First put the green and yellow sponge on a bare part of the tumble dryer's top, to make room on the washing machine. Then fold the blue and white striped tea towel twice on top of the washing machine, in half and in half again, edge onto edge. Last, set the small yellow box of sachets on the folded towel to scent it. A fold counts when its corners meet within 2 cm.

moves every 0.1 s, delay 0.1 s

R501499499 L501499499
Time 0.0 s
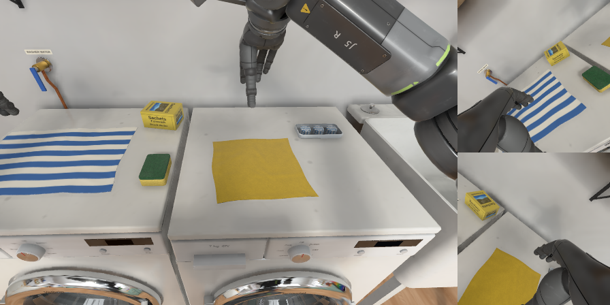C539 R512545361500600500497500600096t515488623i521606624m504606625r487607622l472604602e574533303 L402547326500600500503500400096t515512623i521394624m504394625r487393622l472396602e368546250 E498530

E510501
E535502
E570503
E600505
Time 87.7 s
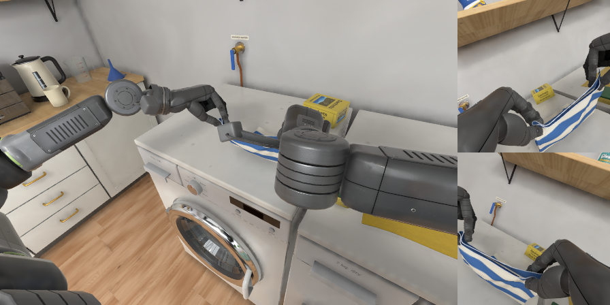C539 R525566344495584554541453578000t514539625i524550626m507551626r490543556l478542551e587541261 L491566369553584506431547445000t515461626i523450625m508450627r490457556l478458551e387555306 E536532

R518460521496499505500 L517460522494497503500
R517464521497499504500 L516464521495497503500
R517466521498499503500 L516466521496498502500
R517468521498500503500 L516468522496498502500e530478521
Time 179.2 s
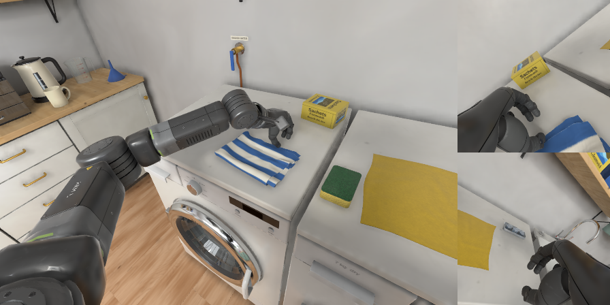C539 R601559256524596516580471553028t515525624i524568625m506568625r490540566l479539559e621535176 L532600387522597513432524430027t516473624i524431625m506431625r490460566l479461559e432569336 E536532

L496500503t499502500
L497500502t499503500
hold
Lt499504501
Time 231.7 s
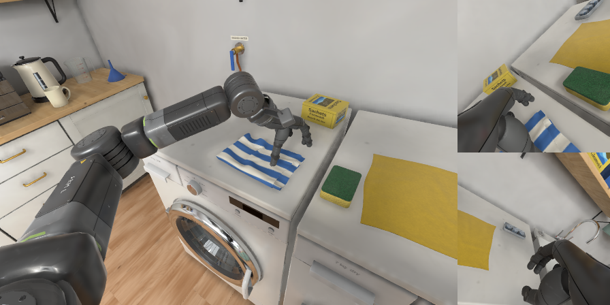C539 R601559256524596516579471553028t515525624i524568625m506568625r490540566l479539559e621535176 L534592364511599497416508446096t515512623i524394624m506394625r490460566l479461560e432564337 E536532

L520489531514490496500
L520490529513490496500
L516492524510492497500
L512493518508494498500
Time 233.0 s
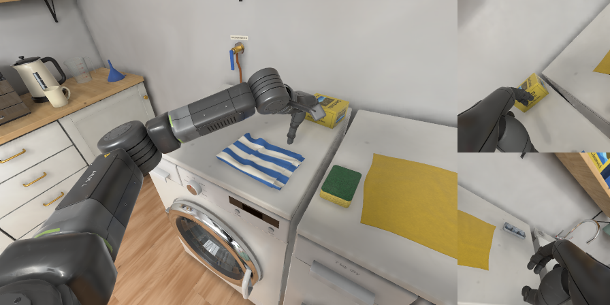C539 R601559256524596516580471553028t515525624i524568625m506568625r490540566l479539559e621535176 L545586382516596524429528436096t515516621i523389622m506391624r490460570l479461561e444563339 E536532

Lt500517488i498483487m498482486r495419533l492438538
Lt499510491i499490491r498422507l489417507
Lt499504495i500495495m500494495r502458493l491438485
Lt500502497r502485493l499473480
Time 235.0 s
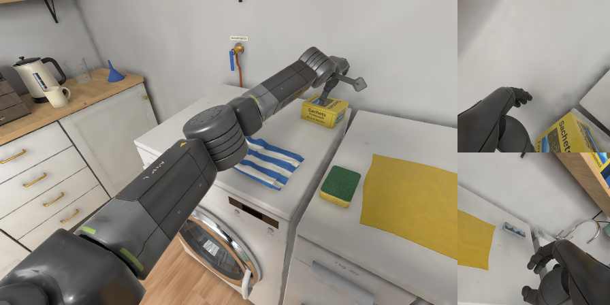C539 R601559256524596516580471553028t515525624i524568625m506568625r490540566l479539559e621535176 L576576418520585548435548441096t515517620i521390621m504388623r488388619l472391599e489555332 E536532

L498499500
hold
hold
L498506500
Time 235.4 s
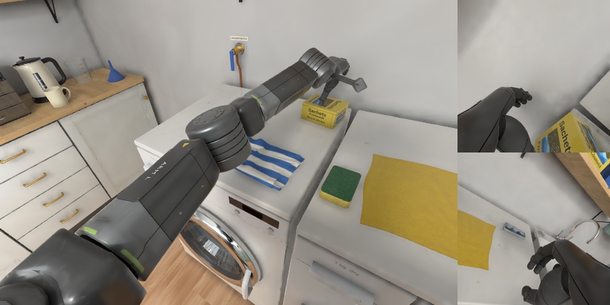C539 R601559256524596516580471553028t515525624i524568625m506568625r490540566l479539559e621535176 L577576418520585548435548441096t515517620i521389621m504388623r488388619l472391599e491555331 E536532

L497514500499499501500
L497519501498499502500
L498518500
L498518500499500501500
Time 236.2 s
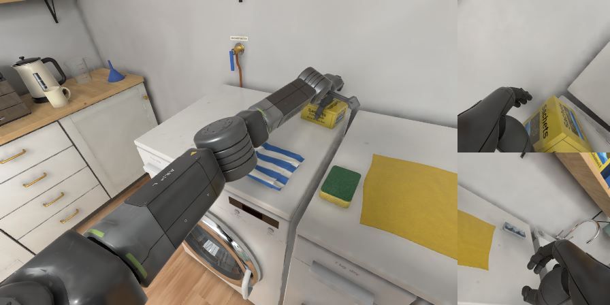C539 R601559256524596516580471553028t515525624i524568625m506568625r490540566l479539559e621535176 L576590419516587546434544439096t515517620i521389621m504388623r488388619l472391599e493559329 E536532

L498514500
L498508499
hold
hold
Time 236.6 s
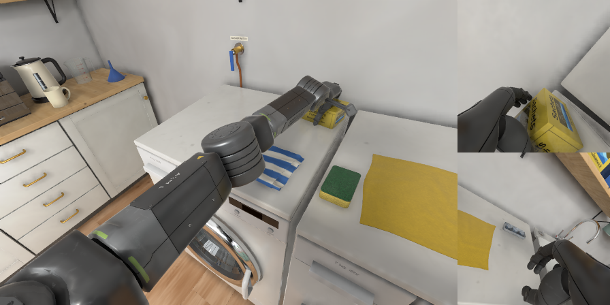C539 R601559256524596516580471553028t515525624i524568625m506568625r490540566l479539559e621535176 L575595419515588545434543439096t515517620i521389621m504388623r488388619l472391599e496561327 E536532

L497498499t500497502i500502502m500503502r500502501l500506504
Lt500495503i500504503m500506503r500504503l500508505
Lt500494503i500506503m500506502r500504503
Lt500494502i500507503m500506501r500505502
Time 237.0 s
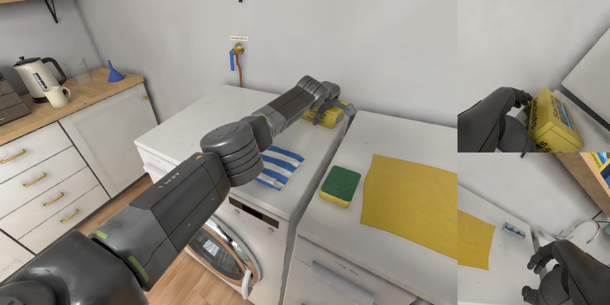C539 R601559256524596516580471553028t515525624i524568625m506568625r490540566l479539559e621535176 L575595419515588545434543438096t515514622i521392623m504392625r488391621l472397603e496561328 E536532

Lt500495502m500505500r500507500
Li500499500m500505500
Lt500501499m500505500r500504500
Lm500505500r500506500
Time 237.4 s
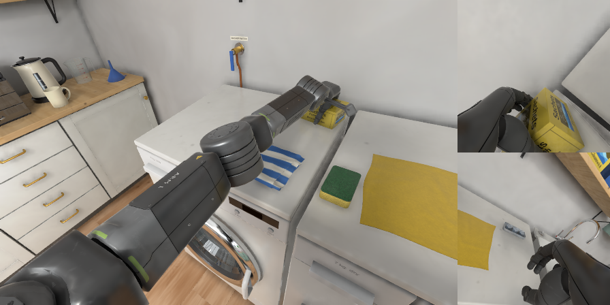C539 R601559256524596516580471553028t515525624i524568625m506568625r490540566l479539559e621535176 L575595419515588545434543438096t515511623i521394624m504398625r488398621l472399604e496561328 E536532

Lt500490502i500504501m500501500r500504500l500503502
Lt500480505i500507502m500502500r500501500
Lt500473506i500509503m500504501r500503501
L498499499500500501500t499476505i500510503m500506501r500504501
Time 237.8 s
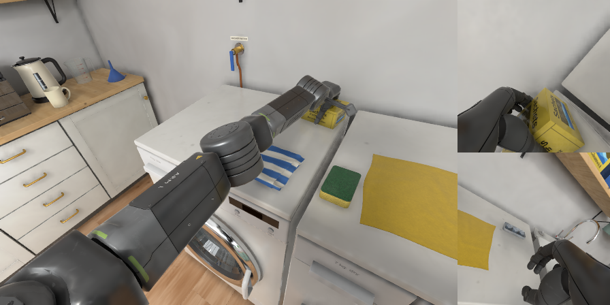C539 R601559256524596516580471553028t515525624i524568625m506568625r490540566l479539559e621535176 L575595419515588545434543439096t516509623i521395624m504399625r488399621l472402606e496561328 E536532

Lt499479504i500511503m500507501
Lt499481503m500508500
L498499499
hold
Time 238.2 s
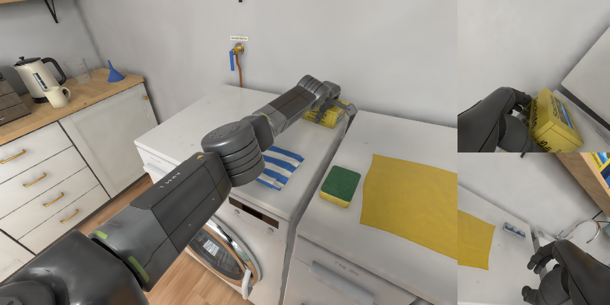C539 R601559256524596516580471553028t515525624i524568625m506568625r490540566l479539559e621535176 L575595419515588545433542439094t515507625i521396625m504399625r487400621l472403606e496561327 E536532

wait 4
L498498499
L498492500
L498485500
L499481499t500479503m500507501
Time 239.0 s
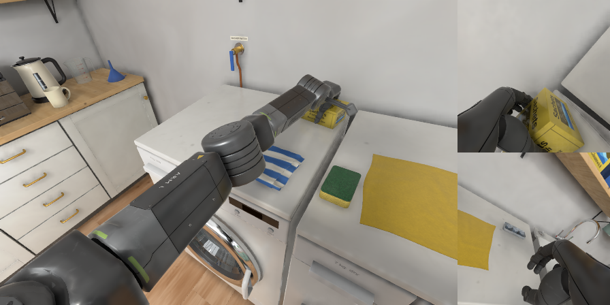C539 R601559256524596516580471553028t515525624i524568625m506568625r490540566l479539559e621535176 L575594419514588545433542438094t515507625i521397625m504400625r487400621l472403606e497560327 E536532

L498484498i500509502m500507500r500504501l500501500
L498489498
hold
hold
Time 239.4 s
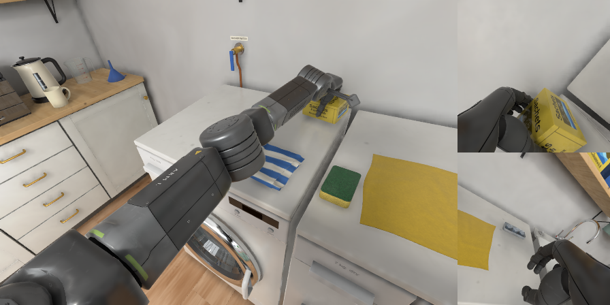C539 R601559256524596516580471553028t515525624i524568625m506568625r490540566l479539559e621535176 L575589419515588545433542438090t515505625i521399626m504401625r487402622l473406607e496558328 E536532

hold
hold
L498498498
Lt498480502r500502500l499496498
L497498498
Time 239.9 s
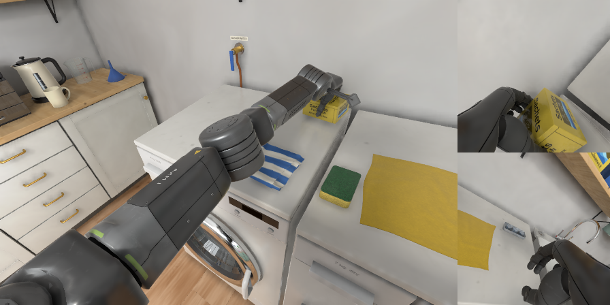C539 R601559256524596516580471553028t515525624i524568625m506568625r490540566l479539559e621535176 L575588419515588545433542438090t515505625i521399626m504401625r487402622l473407608e496558328 E536532

hold
hold
Lr501503500
L497497498
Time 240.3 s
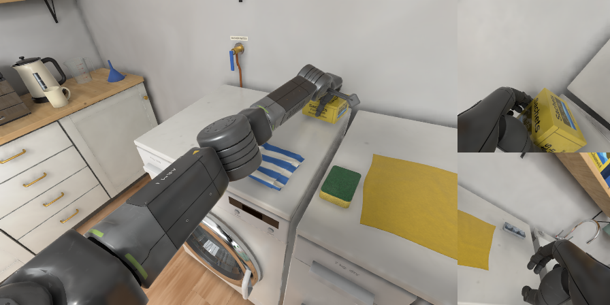C539 R601559256524596516580471553028t515525624i524568625m506568625r490540566l479539559e621535176 L575589419514588545433542438090t515505625i521399626m504401625r487402622l473407608e495558328 E536532

L492495494
L485493489r500504501e463506519
L480492484e456504520
L479492482499499500500
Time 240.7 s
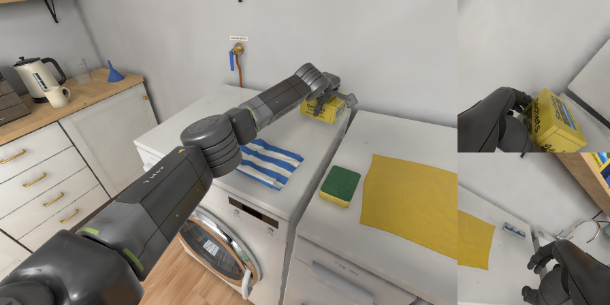C539 R601559256524596516580471553028t515525624i524568625m506568625r490540566l479539559e620535176 L572587417514588545433542438090t515506625i521399626m504401625r488402621l473407608e486560333 E536532

L476494479
L473494477499499501500
L469495475499499502500
L467496472498499502500
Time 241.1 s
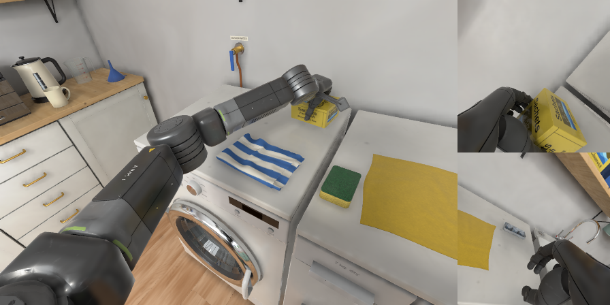C539 R601559256524596516580471553028t515525624i524568625m506568625r490540566l479539559e621535176 L561585407513588545434542437090t515506625i521399626m504401625r488402622l473406607e469562338 E536532

L465497471
L464496471499499501500e460500502
L464496471499498502500e462498500
L465497471498498502500e465498498
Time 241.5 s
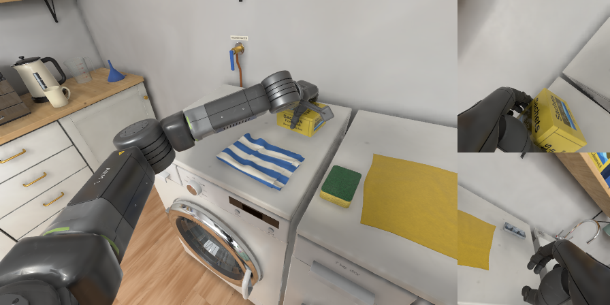C539 R601559256524596516580471553028t515525624i524568625m506568625r490540566l479539559e621535176 L547584396511589544435540436090t515506625i521399626m504401625r488402622l473406607e451563340 E536532

L466496471e466498496
L466496472498499502500e466497494
L466497472e468497493
L466497471499499502500e468497492
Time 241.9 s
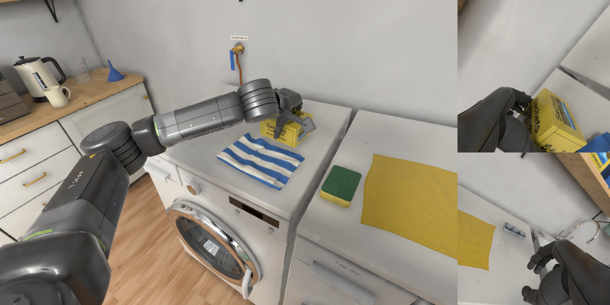C539 R601559256524596516579471553028t515525624i524568625m506568625r490540566l479539559e621535176 L533583384508590542435537434090t515506625i521399626m504401625r488402622l473406607e437562338 E536532

L467498472499499502500e469497491
L469497474499499502500
L475502479499499501500
L481507484499499501500
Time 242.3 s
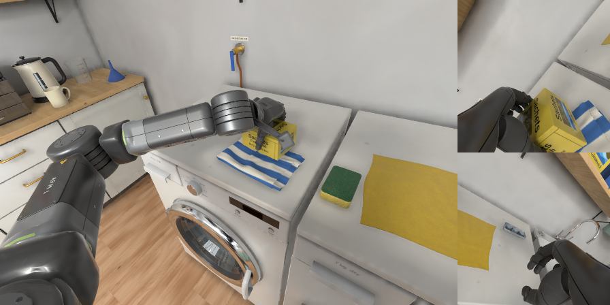C539 R602559256524596516580471553028t515525624i524568625m506568625r490540566l479539559e621535176 L519583373506591542435536432090t515506625i521399626m504401625r488402622l473406607e423561335 E536532

L487511490
L491513493t499481502i500507502m500507501
L495512495
L497509497
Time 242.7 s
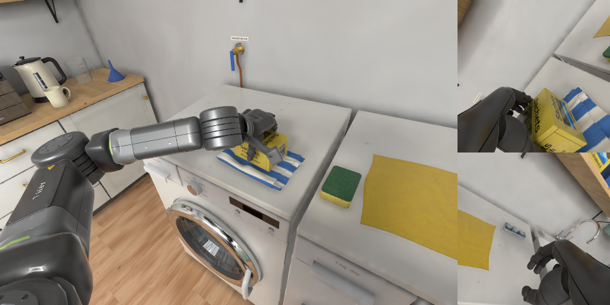C539 R602559256524596516580471553028t515525624i524568625m506568625r490540566l479539559e621535176 L514588369505591541436535432091t515506625i521398626m504401626r488402622l473406607e417562332 E536532

L499507498
L500506499
L500504499
hold
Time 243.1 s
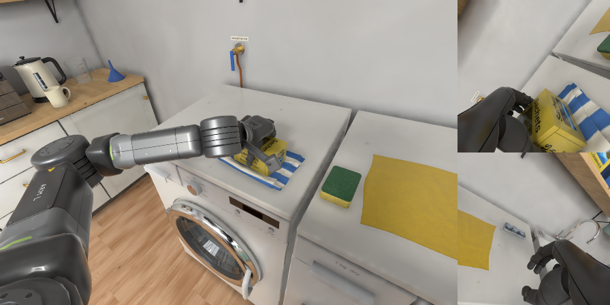C539 R602559256524596516580471553028t515525624i524568625m506568625r490540566l479539559e621535176 L514592369505591541436535432091t515506625i521399626m504402626r488403622l473406607e416563331 E536532

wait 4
L500498500
L501498500
hold
hold
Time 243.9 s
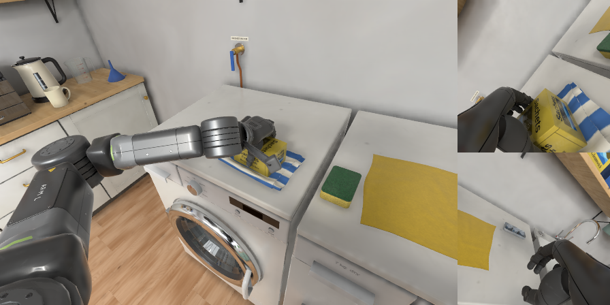C539 R602559256524596516580471553028t515525624i524568625m506568625r490540566l479539559e621535176 L514592369505591541436534432091t515506625i521399626m504402626r488403622l473405607e417564331 E536532

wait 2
L499499499t500485502i500505501m500504500r500502500
Lt500495501i500502500m500501500r500501500l500499500
Lt500501500i500499500m500499500r500499500
Lt500501500i500498500m500499500r500499500
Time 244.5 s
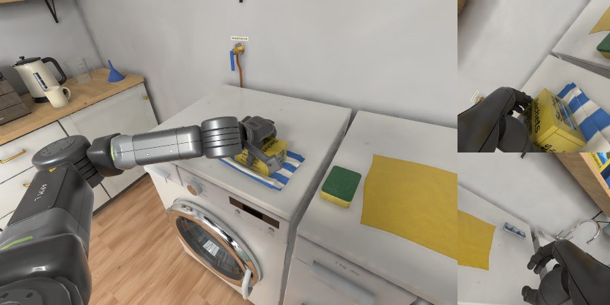C539 R602559256524596516580471553028t515525624i524568625m506568625r490540566l479539559e621535176 L514592369505591541436534432091t515507624i521399626m504402626r488402622l473405607e417564331 E536532

Lt500501499i500498499m500498500r500498500l500498499
Lt500502499i500498499m500498500r500497500
Lt500506498i500491496m500493499r500493500l500494497
Lt500512495i500485492m500488496r500486496l500488493
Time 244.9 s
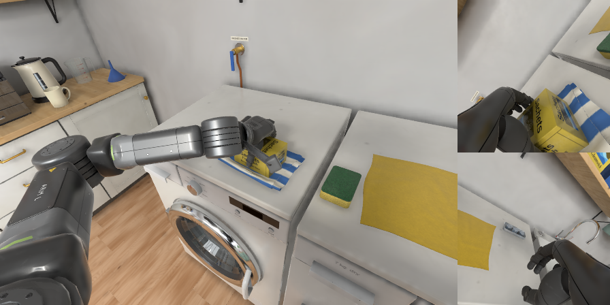C539 R602559256524596516580471553028t515525624i524568625m506568625r490540566l479539559e621535176 L514592369505591541436535432095t515509624i521398625m504400626r488401622l473403606e417564331 E536532

Li500485491l500489493
Lt500505497i500493496m500494497l500492495
L500499499i500501499l499496497
hold
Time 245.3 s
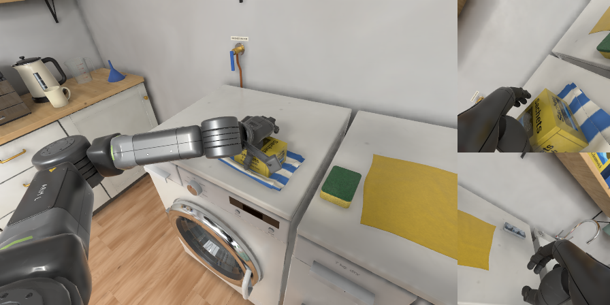C539 R602559256524596516580471553028t515525624i524568625m506568625r490540566l479539559e621535176 L514592369505591541436535432096t515520619i521384619m504388622r488387618l472391599e417564331 E536532

hold
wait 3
L500497499
L499488499
L499477499
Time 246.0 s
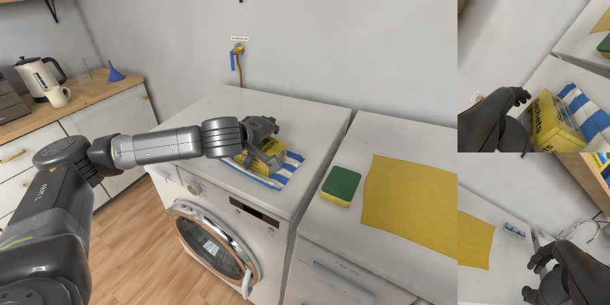C539 R602559256524596516580471553028t515525624i524568625m506568625r490540566l479539559e621535176 L514592369505591541436534432096t515519619i521387620m504387622r488386618l472389597e417564331 E536532

L499468499
L500464499e502486503
L497463502
L492466505
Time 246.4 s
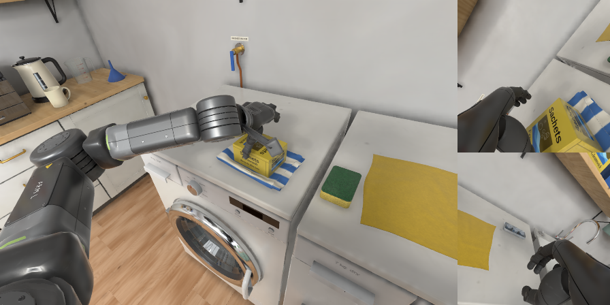C539 R602559256524596516580471553028t515525624i524568625m506568625r490540566l479539559e621535176 L514581369505591541436535432096t515519619i521387620m504387622r488386618l472389597e418560332 E536532

L481470514499502498500
L470474523498505496500
L461479529497506496500
L458481531498506496500
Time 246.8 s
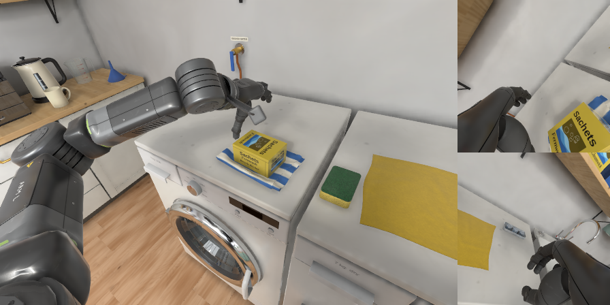C539 R602559256524596516580471553028t515525624i524568625m506568625r490540566l479539559e621535176 L507569375508591540434535433096t515519619i521387620m504387622r488386618l472389597e412556329 E536532

L458482532498506496500
L459483532498506496500
L461483531498506496500
L466485527498505497500
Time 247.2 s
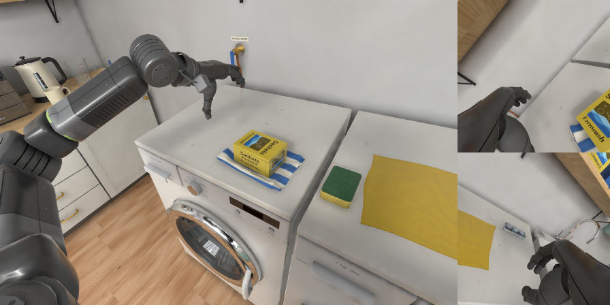C539 R602559256524596516580471553028t515525624i524568625m506568625r490540566l479539559e621535176 L491561388517592535430536438096t515519619i521387620m504387622r488386618l472389597e401554322 E536532

L473488521499504498500
L482492514500502498500
L491496506500501499500
L497498501
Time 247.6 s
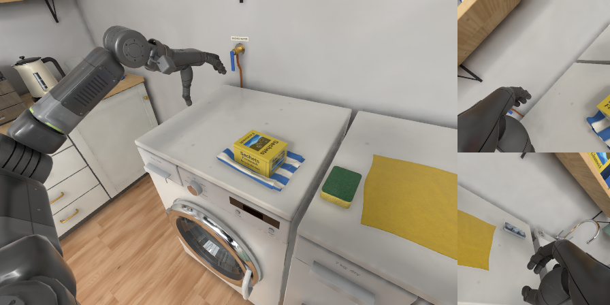C539 R602559256524596516579471553028t515525624i524568625m506568625r490540566l479539559e621535176 L479557398522592532428538442096t515519619i521387620m504387622r488386618l472389597e399554320 E536532

hold
hold
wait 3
L501499498
hold
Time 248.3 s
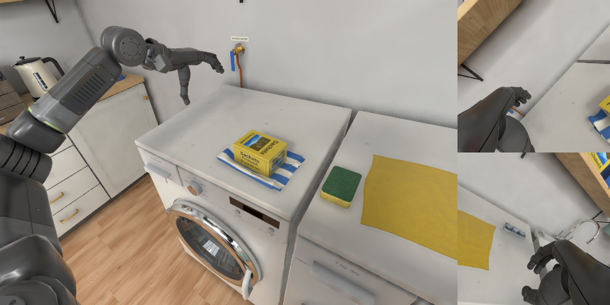C539 R602559256524596516579471553028t515525624i524568625m506568625r490540566l479539559e621535176 L478557398523592532428538442096t515519619i521387620m504387622r488386618l472389597e399554320 E536532

L501499499
hold
hold
hold
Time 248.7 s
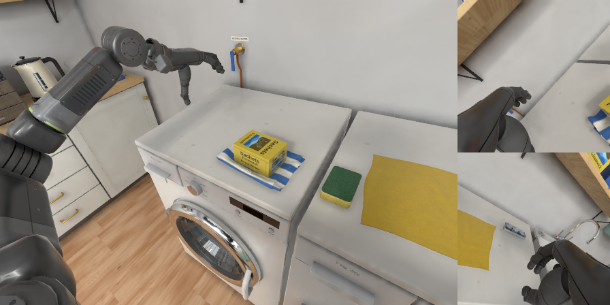C539 R602559256524596516579471553028t515525624i524568625m506568625r490540566l479539559e621535176 L479557398523592532428538442096t515519619i521387620m504387622r488386618l472389597e399554320 E536532

hold
hold
hold
hold
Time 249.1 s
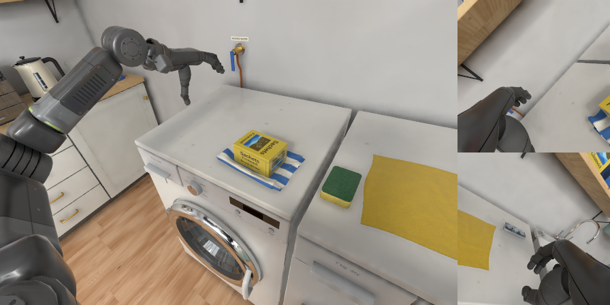C539 R602559256524596516579471553028t515525624i524568625m506568625r490540566l479539559e621535176 L479557398523592532428538442096t515519619i521387620m504387622r488386618l472389597e399554320 E536532

done
